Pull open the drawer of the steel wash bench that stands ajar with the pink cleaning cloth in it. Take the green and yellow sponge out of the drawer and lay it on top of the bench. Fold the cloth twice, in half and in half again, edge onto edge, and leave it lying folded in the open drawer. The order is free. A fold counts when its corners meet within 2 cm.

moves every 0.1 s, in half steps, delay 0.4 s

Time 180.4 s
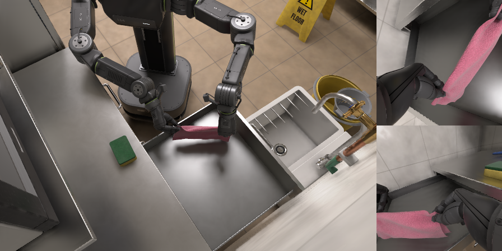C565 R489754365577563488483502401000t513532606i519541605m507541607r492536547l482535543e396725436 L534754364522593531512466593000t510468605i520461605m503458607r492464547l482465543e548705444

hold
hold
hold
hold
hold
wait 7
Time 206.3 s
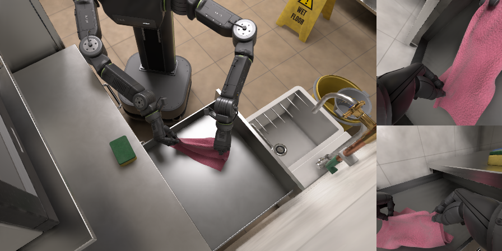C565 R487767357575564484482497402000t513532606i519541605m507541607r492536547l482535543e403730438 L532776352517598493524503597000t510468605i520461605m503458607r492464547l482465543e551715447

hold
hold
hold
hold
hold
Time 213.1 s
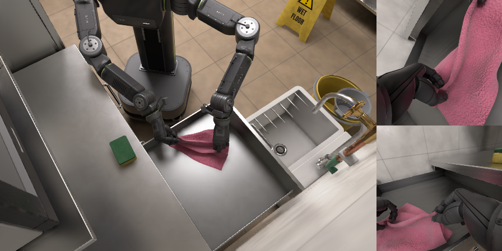C565 R488769359573567486485496401000t513532606i519541605m507541607r492536547l482535543e403730438 L531781359517598495517502598018t513476604i520445605m505445605r492466556l482468550e555716451

L488498418515520480500
L490510432512516483500
L490522452507512488500
L494532473
L495534487
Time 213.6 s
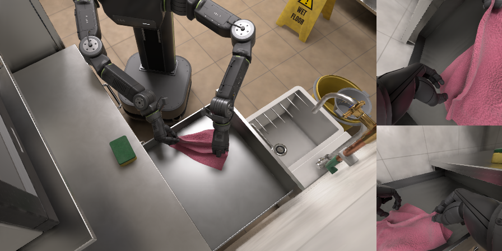C565 R488769359573567486485496401000t513532606i519541605m507541607r492536547l482535543e403731438 L530775351523597499524496597018t513476604i520445605m505445605r492466556l482467550e550714445

hold
L498512499
hold
hold
hold
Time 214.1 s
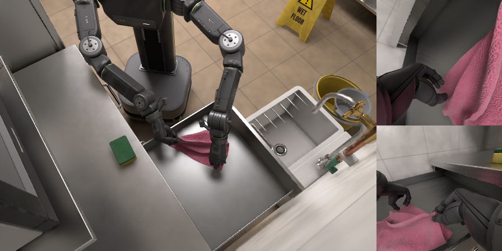C565 R488768359573567486485496401000t513532606i519541605m507541607r492536547l482535543e403731438 L529780342529596502530489595018t513476604i520445605m505445605r492466556l482467550e539716435

hold
L498498504
L498502504
L498506504
L501506503
L501506503t500497500m500501500
L501504503t501493498i500502499m500503499r500500498l500500498
L499502502t501491498i500503500m500504499
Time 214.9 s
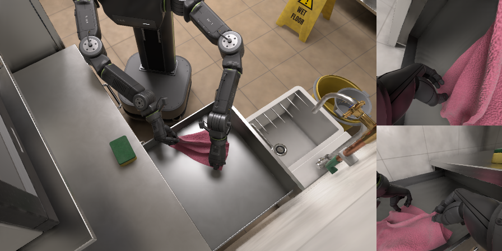C565 R488768359573567486485496401000t513532606i519541605m507541607r492536547l482535543e403731438 L529782342529596501530489595018t513476604i520445605m505445605r492466556l482467550e538717434

L497502492t500502500i500499501m500499500r500500501l500500501
L494502480m500498501r500500501l500500501
L492502468i501496502
L491504461i501495502
L490504458i501493502
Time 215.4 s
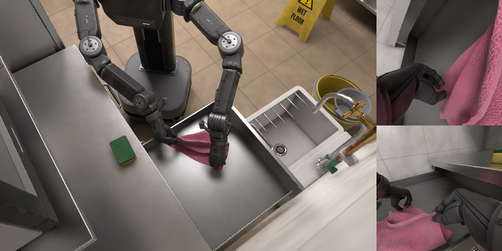C565 R488768359573567486485496401000t513532606i519541605m507541607r492536547l482535543e403731438 L529782342529596501530490595009t514470603i520448604m505448604r492466554l482467549e538718434

L490504458
L490504458i501491502
L491506461i502491502
L492506473i502490502
hold
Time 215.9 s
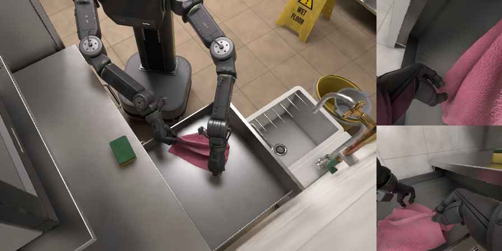C565 R488768359573567486485496401000t513532606i519541605m507541607r492536547l482535543e403731438 L528782335529596502530489595015t513476604i519450605m505446605r492466555l482467550e531720429

Li502490502
Li502489502
Li502488502
Li502487502
hold
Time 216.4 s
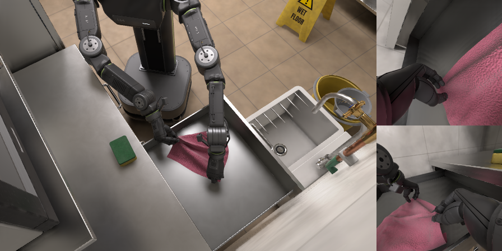C565 R487768359573567486485496401000t513532606i519541605m507541607r492536547l482535543e403731438 L527782329529596501530490595016t513476604i520449605m505446605r492466555l482467550e517725423

Li502487502
Li502487502
hold
Li502487502
L498500506t500502500i501486502m500498500
L499484513500500500500i501485502
L503470523499498502500
L511468546494490508500
L517472571489484515500i500505500
L520482589485478520500i499511499
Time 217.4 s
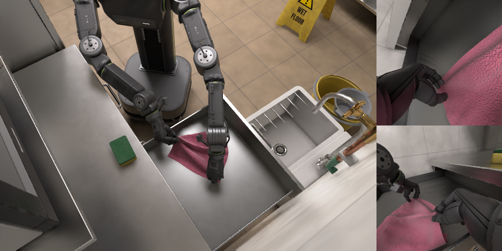C565 R487768359573567486485496401000t513532606i519541605m507541607r492536547l482535543e403731438 L527782329529596501530490595018t513476604i520445605m505445605r492466555l482467550e516725422

Re504500502 L520492594484478521500i499511499e617472588
L515500585488484517500
L511506570
L506508546
L502504525i500501500
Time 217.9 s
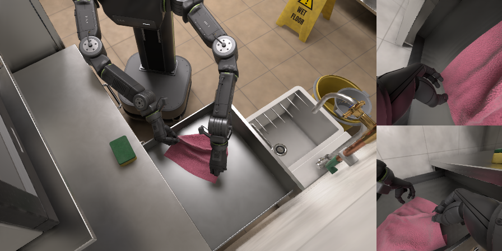C565 R488768359573567486485496401000t513532606i519541605m507541607r492536547l482535543e403731438 L529778336524597498524496597024t513478604i521437606m505444605r492466555l482467550e536718432

L500500511501500503500
hold
hold
hold
hold
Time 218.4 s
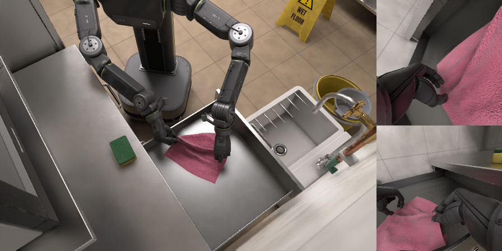C565 R488768359573567486485496401000t513532606i519541605m507541607r492536547l482535543e403730438 L532779348518598494517503599021t513478604i520443606m505444605r492466555l482467550e548716443

L499502497i500499500
L500508491
L498512490
L499514493
L499516497498498499500
L498516499
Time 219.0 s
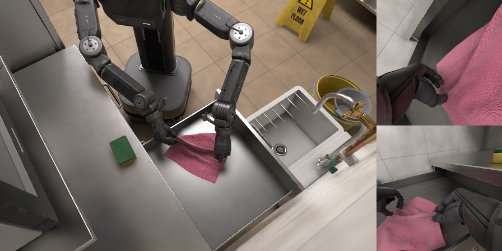C565 R488768359573567486485496401000t513532606i519541605m507541607r492536547l482535543e403730438 L532779348517598495517502599021t513478604i520444606m505444605r492466555l482467550e548716443

hold
hold
hold
hold
L499502502
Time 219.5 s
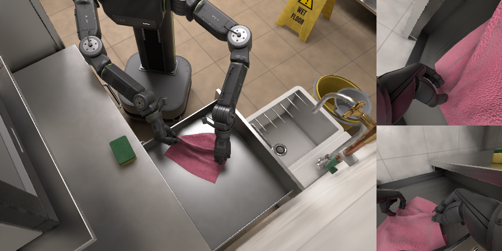C565 R488768359573567486485496401000t513532606i519541605m507541607r492536547l482535543e403730438 L532782347517598495516503599021t513478604i520443606m505444605r492466555l482467550e547717442

L499504502
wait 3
Lt500499501i500503500m500503500
Lt500496500i500505500m500505500
L500506504
Lt500495500i500505500m500505500
L500504504t500496500i500505500m500505500
Lt500496500i500505500m500505500
Lt500496500i500505500m500505500
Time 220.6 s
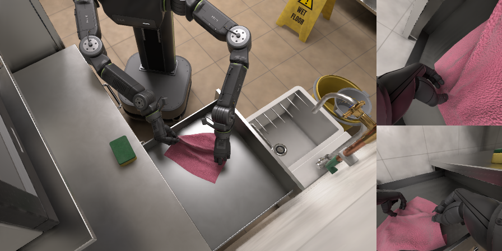C565 R487768359573567486485496401000t513532606i519541605m507541607r492536547l482535543e403730438 L532782346517598494516503599018t513477605i520445605m505446605r492466555l482467550e546718441

L499506502t500496500i500505500m500505500
Lt500496500i500505500m500505500
L498506504t500494500i500506500m500506500
Lt500493500i500507499m500505500
Lt501492500i500507498m500505500
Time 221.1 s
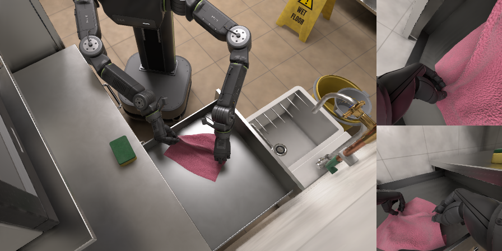C565 R488768359573567486485496401000t513532606i519541605m507541607r492536547l482535543e403730438 L532782346517598494516503599005t513471604i519452605m505453605r492466555l482467550e546718441

L500504504t501491499
Lt502489497i498506498m500506497
L501504503t503482494i497508497m499508495r500500498l500500498
Lt504478492i496510496m498510494l501500498
Lm498509495r500500497
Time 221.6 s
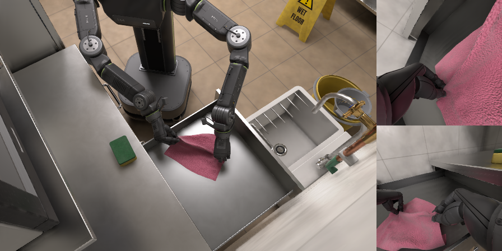C565 R488768359573567486485496401000t513532606i519541605m507541607r492536547l482535543e403730438 L532782346517598494516503599000t511469606i521458606m505458607r492466555l482467550e546718441

Ll501499498
Lr500500498
Lr500500498l500500498
Lr500500498l500500498
Lr500500498
Lr500500498l500500498
Lr500499498
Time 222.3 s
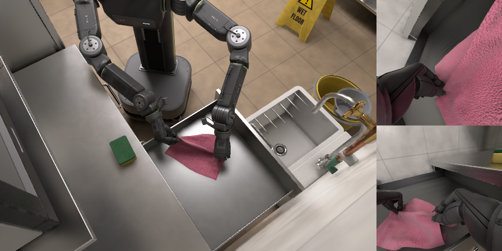C565 R488768359573567486485496401000t513532606i519541605m507541607r492536547l482535543e403730438 L532783346517598494516503599000t511466606i520459605m506461606r492466551l483467546e546718441

Ll500499498
Ll500499499
Lr499499499
Ll500499499
hold
Lr500499499
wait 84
R498494504 L498488504
R498488504 L498472506
R496482505 L496454505
R496480505 L494444508502502501500t503484495i498507497m498507496
R497476507501500498500 L495438511506502501500t502488496i499506498m499505497l500500501
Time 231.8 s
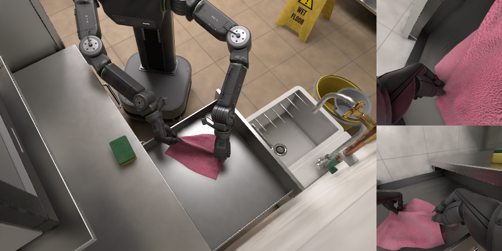C565 R488768359573567486485496401000t513532606i519541605m507541607r492536547l482535543e403730438 L532783346517598494516503599000t511466606i520459605m506461606r492464547l482465542e546718441

R499474508503500497500 L498438514513500499500m499505497r500500501
R500470511504500495500 L502434520519498497500
R500466515504500495500 L502432525523498497500
R501464518504500495500 L505430535528498497500t502487496l501501501
R501464518502500494500 L507432540530498496500t502485496m499506497
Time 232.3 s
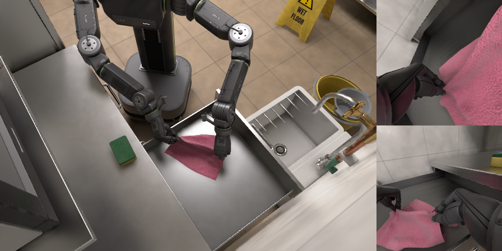C565 R487766359573567486485496401000t513532606i519541605m507541607r492536547l482535543e402729438 L531775347517598495517502599000t511465606i521459605m505461606r492464547l482465542e548715443

R503466519502502494500 L508438547533498495500t502484495i497507497m499507496l501500500
R502468520502502494500 L507446553533498495500t502482494i496508497m498508496r500500499l500499499
R504470521 L507454553531496494500t502481493m498508495e496474500
R500474520503500497500 L508462552528498495500t502479492i495509496m498509495e496474500
R501482513 L506474537e496482498
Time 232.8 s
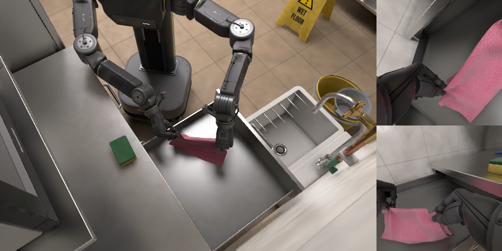C565 R488760361575565488485499401000t513532606i519541605m507541607r492536547l482535543e399726437 L532763353518598510515487598000t512466606i521460605m506460606r492464548l482466544e548710443

R500490509501500498500 L503484523512498498500t503481493
hold
Lt501485495i496507497m499506497r500499499
Lt501490497i497505498m499504498r500499500
Lr500500501
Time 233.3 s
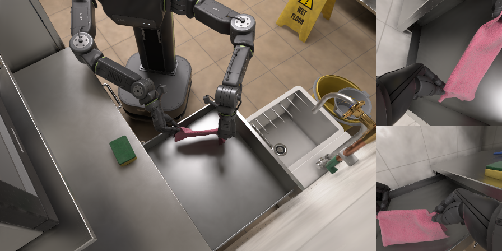C565 R489755364577563489484502401000t513532606i519541605m507541607r492536547l482535543e396724436 L534754362521593529513468594000t512464605i522460605m505462606r492464547l482465543e548706444

Ll500501501
hold
hold
hold
hold
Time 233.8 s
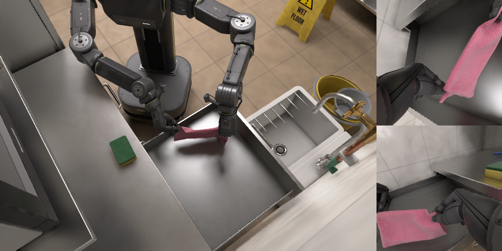C565 R489754364577563488484502401000t513532606i519541605m507541607r492536547l482535543e396724436 L534753364521593531512466593000t512464606i522460605m506461606r492464547l482465543e548705444

hold
hold
hold
hold
hold
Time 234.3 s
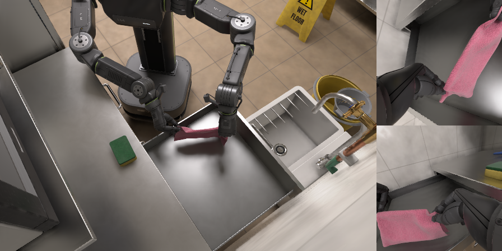C565 R489754364577563488484502401000t513532606i519541605m507541607r492536547l482535543e396724436 L534753364521593531512466593000t512464606i522460605m506461606r492464548l482466544e548705444

hold
hold
hold
hold
hold
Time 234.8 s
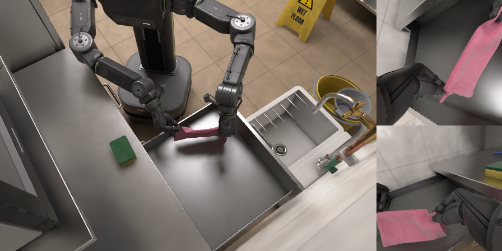C565 R489754364577563488484502401000t513532606i519541605m507541607r492536547l482535543e396724436 L534753364521593531512466593000t512464606i522460605m506461606r492464548l482466544e548705444

hold
hold
hold
hold
hold
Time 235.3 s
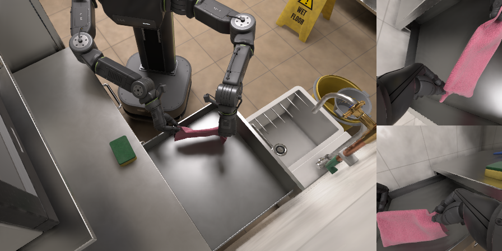C565 R489754364577563488484502401000t513532606i519541605m507541607r492536547l482535543e396724436 L534753364521593531512466593000t512464606i522460605m506461606r492464548l482466544e548705444

hold
hold
hold
hold
hold
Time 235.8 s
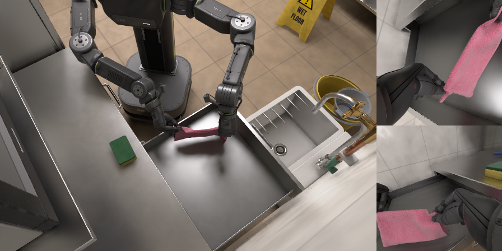C565 R489754364577563488484502401000t513532606i519541605m507541607r492536547l482535543e396724436 L534753364521593531512466593000t512464606i522460605m506461606r492464548l482466544e548705444

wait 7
R495508496 L496512489496502500500
R494518489 L494524478489504500500
R492524483501502498500 L490530463485508500500
R492524479498502499500 L487526455482510501500
R490520478498504499500 L484520452479510504500t501488496i496506498
R491516476496504498500 L484518452477510503500t501486495i496507497m498506496
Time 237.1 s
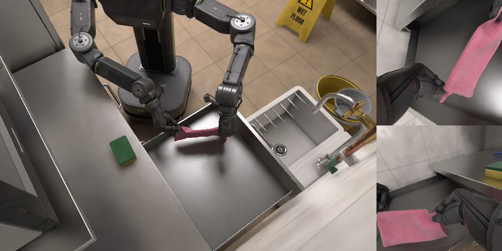C565 R489754364577563488484502401000t513532606i519541605m507541607r492536547l482535543e396724436 L534754363521593531513466593000t512464606i522460605m506461606r492464548l482466544e548705444

R491516476496504498500 L484520452476512505500t502485495m498507496r500500499l500499499
R491516476 L484524452479512504500t502484494i496509496m499508495
R489518476496504500500 L483530453481514505500t503482493m500508495
R488518477494504499500 L483534458481514505500i496510496m500508495
R489520480 L483538460481516505500
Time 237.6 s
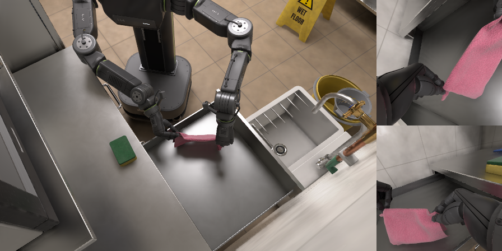C565 R487759360577563487483501402000t513532606i519541605m507541607r492536547l482535543e399726437 L532759354521596519518477596000t512463605i521459605m506460606r492464548l482466544e545708441

R488520482494502499500 L484540462482514505500
R490520487496502500500 L484542462485514504500
R492520492496502500500 L483544464488512503500
R494522498496504498500 L485544465489512504500
R495524502 L484544467490510502500
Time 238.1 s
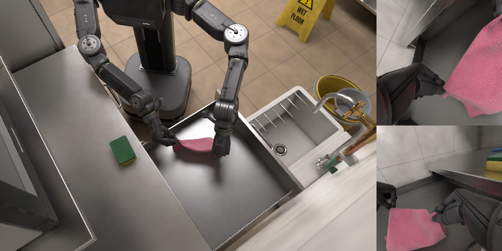C565 R486763355577562484481499402000t513532606i519541605m507541607r492536547l482535543e403729438 L529765344520598504528490596000t513463605i523459605m505462605r492464547l481465543e542712437

R494524504 L486544468490510502500
R493520506496502498500 L487540470492510503500
R496514505 L489528480
L493516491496504500500
hold
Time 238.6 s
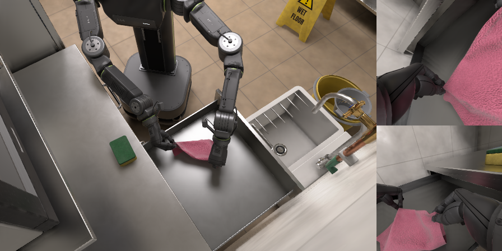C565 R485767352577561481479496402000t513532606i519541605m507541607r492536547l482535543e405732439 L526774336516599495536498593000t513463605i523459605m505462605r492464547l481465543e537719433

Lt501487495i495507497m499505497
R498498506 Lt500491497i496506498m499503499
Ll501500501
Lr500500501l501501501
Lm500504498
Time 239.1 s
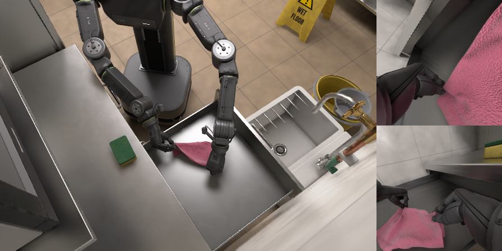C565 R484770352577560480478495403000t513532606i519541605m507541607r492536547l482535543e405734439 L525780332515598491540502592000t513463605i523459605m505462605r492464547l481465543e532723430

hold
L498496504
L498494504
hold
hold
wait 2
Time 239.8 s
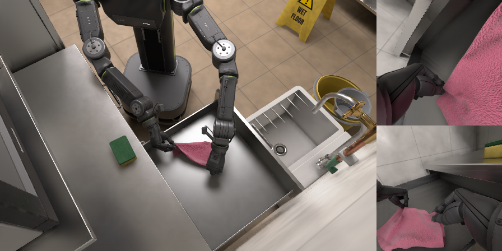C565 R484770352577560480478495403000t513532606i519541605m507541607r492536547l482535543e405734439 L525780332515598491540502592000t512463605i522459605m505462606r492464548l482466544e532723430

R499484506 L502478512503498499500
R501470507503500499500 L506458520505494498500e515470505
R503456508 L510440526508492497500e521458511
R502450510 L512432532508492497500t501489497
R503450512 L511432531510492498500t501488496i496507497m499505497
R505450513 L512432532510492498500t501486495i496508497r500500499
